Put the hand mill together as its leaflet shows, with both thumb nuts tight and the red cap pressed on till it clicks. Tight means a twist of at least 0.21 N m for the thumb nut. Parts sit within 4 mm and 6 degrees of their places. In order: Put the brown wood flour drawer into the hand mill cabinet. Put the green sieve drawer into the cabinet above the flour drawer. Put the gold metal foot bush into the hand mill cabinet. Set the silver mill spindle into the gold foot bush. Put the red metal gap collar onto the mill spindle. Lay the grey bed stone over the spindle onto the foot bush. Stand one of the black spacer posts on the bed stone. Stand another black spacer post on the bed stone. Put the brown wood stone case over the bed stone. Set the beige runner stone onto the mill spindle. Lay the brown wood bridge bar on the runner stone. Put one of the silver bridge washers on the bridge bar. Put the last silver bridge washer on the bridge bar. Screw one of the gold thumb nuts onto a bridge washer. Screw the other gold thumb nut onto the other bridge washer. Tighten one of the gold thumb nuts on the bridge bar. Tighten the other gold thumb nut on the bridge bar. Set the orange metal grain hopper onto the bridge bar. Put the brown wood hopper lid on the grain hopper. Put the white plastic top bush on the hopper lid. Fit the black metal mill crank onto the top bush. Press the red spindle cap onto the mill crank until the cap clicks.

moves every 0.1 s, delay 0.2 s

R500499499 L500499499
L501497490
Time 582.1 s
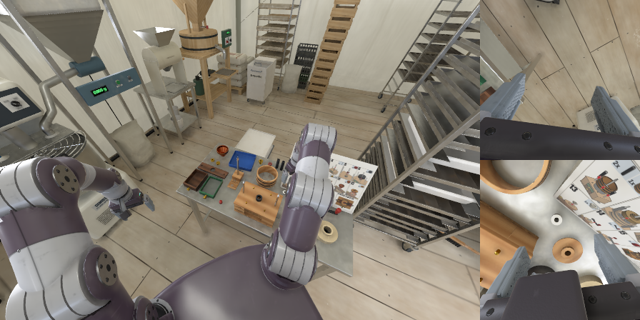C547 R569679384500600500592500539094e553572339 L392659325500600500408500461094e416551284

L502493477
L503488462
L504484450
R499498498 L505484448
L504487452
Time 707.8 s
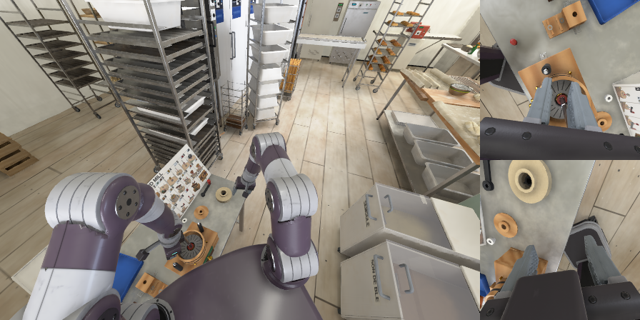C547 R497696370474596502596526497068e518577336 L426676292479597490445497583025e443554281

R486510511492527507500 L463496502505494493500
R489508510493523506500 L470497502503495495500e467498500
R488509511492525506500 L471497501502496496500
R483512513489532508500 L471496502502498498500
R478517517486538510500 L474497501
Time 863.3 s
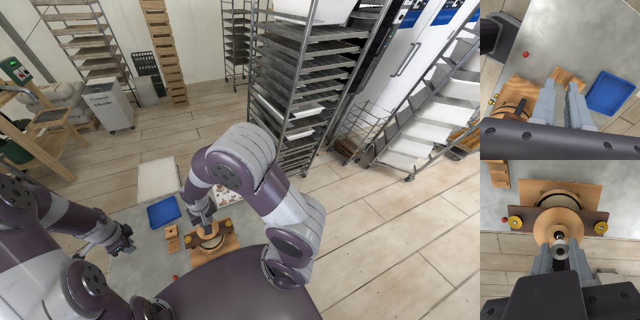C547 R464658314500600500580500560026e498543295 L395664294500600500432500573018e415544271

R501505500
R501505499
R500505499
R500505499
R500505499
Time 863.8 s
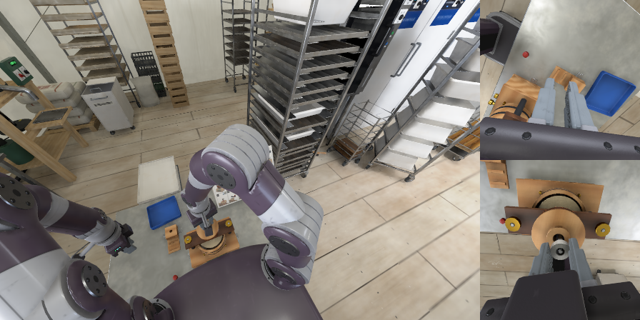C547 R464661314500600500580500560026e496545296 L395664294500600500432500573018e415544271

R500504499
R500504499
R500504500
R501504500
R501504499
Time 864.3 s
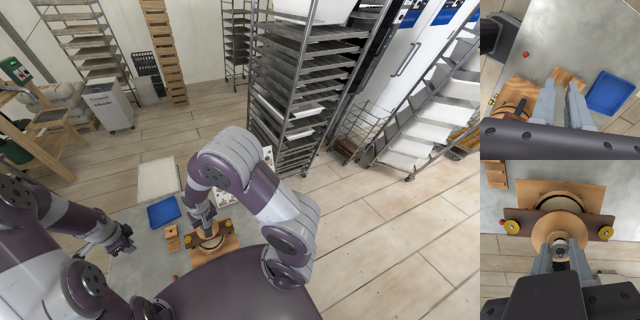C547 R464664314500600500580500560026e494547297 L395664294500600500432500573018e415544271

R501504499
R501505500
R501505500
R501505500
R501504500
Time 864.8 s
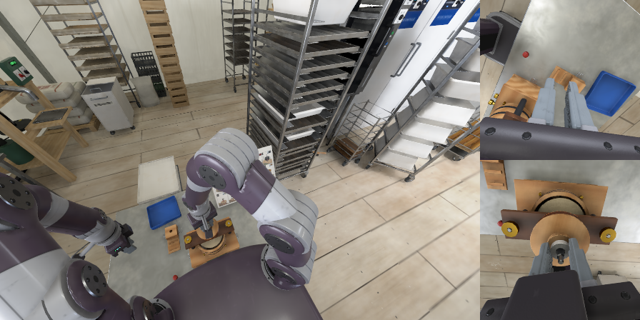C547 R464667314500600500580500560026e492548298 L395664294500600500432500573018e415544271

R501504499
R501505499
R501500500
hold
hold
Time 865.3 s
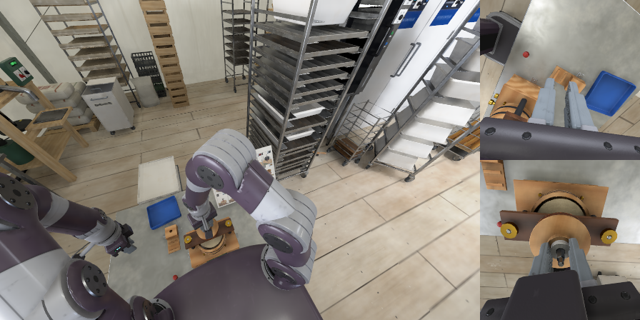C547 R463667314500600500580500560026e492549298 L395664294500600500432500573018e415544272

hold
hold
hold
R501500499500500500517
hold
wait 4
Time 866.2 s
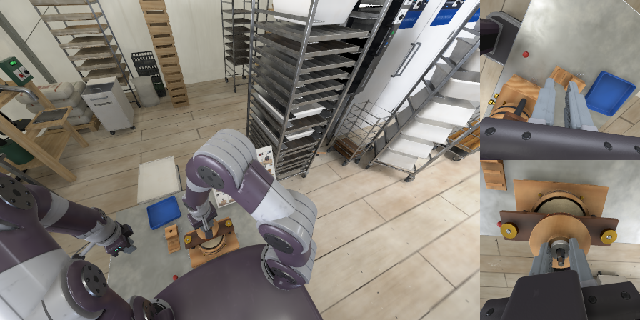C547 R464667314500600500580500560041e492549298 L395664294500600500432500573018e415544271

R502496499
R502482499
R502468499500501500500
R502462500500504500500
R503464501500507500500
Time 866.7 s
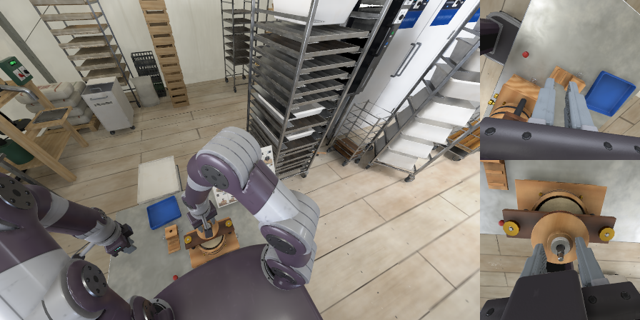C547 R464661314500600500580500559043e497545295 L396664293500600500432500573018e415544271

R508477507500508500500
R515494514500509500500
R524512524500514499500
R532525532500519499500
R537534537500524500500
